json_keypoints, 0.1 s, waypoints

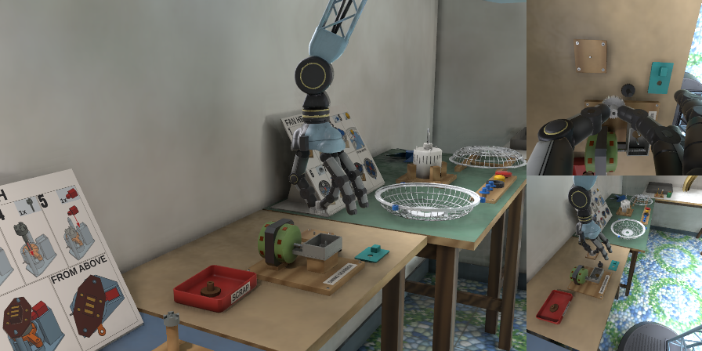R 575 -323 127, -3 0 -100, -100 1 3, 8, tips 0 -18 175, 30 95 176, 0 14 177, -30 95 176. Camera -22 808 480, 54 -81 -23, -84 -55 -2
{"arm": {"points": [579.5, -322.6, 247.2, 589.4, -322.8, 126.7, 561.3, -322.7, 127.7], "thumb": [0.0, -17.5, 175.4], "index": [30.3, 95.1, 175.8], "middle": [0.0, 13.9, 177.4], "ring": [-30.3, 94.9, 175.7]}}

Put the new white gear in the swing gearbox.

{"arm": {"points": [559.9, -296.4, 251.1, 565.2, -294.7, 130.8, 545.4, -297.0, 131.5], "thumb": [0.0, -8.8, 172.2], "index": [30.3, 94.7, 176.0], "middle": [0.0, 1.2, 172.3], "ring": [-30.3, 95.0, 175.7]}}
